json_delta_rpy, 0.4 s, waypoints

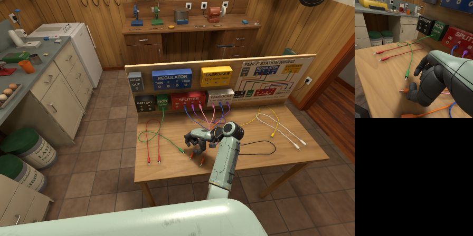R 166 509 50, -34 -18 -93, -52 85 3, 11, tips 22 35 129, 23 78 131, 8 52 90, -14 49 80. Base. Head 83 48. Camera 39 78 792, 8 66 -74, 99 -12 0

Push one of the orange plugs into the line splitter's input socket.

{"arm": {"position": {"x": 5.9, "y": -9.9, "z": -17.5}, "rotation": {"roll": -2.5, "pitch": 1.1, "yaw": 10.4}, "thumb": {"thumb_x": 0.1, "thumb_y": 0.3, "thumb_z": 0.0}, "index": {"index_x": 0.0, "index_y": 0.0, "index_z": -0.1}, "middle": {"middle_x": 0.0, "middle_y": 0.0, "middle_z": 0.1}, "ring": {"ring_x": 0.0, "ring_y": 0.0, "ring_z": 0.1}}, "base": {"forward": -0.3, "left": 0.0, "turn_left": 0.0}}
